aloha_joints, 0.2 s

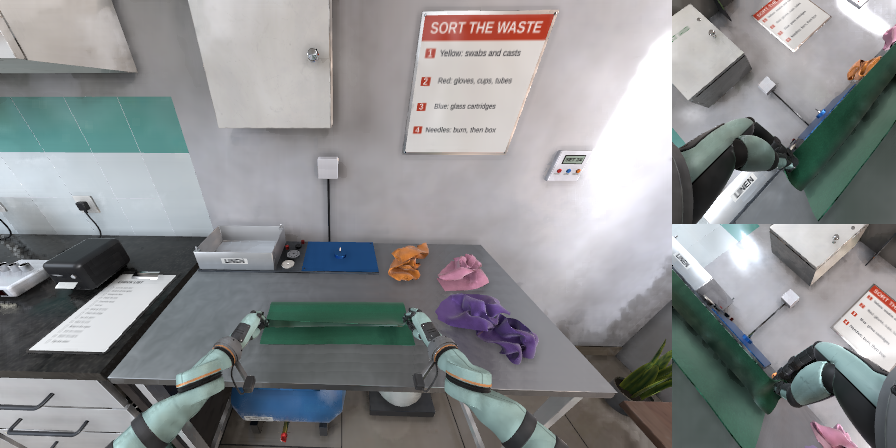R joints 12 37 -30 108 -11 -33 66, 519 -186 52, 64 16 -75, 73 18 66, 0, tips 11 39 102, 18 45 105, 3 45 104. L joints 6 36 -23 109 -3 -28 53, 506 211 51, 64 -17 -75, -73 18 -66, 0, tips 12 -40 105, 18 -38 104, 4 -39 106. Torso joints 333. Base. Head 2 27. Camera 107 2 599, 87 2 -50, 3 -100 0
[0.108, 0.631, -0.404, 1.909, -0.053, -0.489, 0.927, 0.00, 0.012, -0.040, 0.105, 0.018, -0.038, 0.104, 0.004, -0.039, 0.106, 0.210, 0.652, -0.528, 1.878, -0.192, -0.577, 1.160, 0.00, 0.011, 0.039, 0.102, 0.018, 0.045, 0.105, 0.003, 0.045, 0.104, 0.333, 0.000, 0.000, 0.000, 0.026, 0.473]

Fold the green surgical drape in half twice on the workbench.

[0.030, 0.558, -0.368, 1.891, -0.183, -0.374, 0.896, 0.00, 0.017, -0.070, 0.088, 0.015, -0.020, 0.094, 0.004, -0.028, 0.099, 0.129, 0.584, -0.481, 1.851, -0.352, -0.463, 1.159, 0.00, 0.016, 0.060, 0.090, 0.017, 0.029, 0.096, 0.004, 0.037, 0.100, 0.333, 0.000, 0.000, 0.000, 0.026, 0.473]
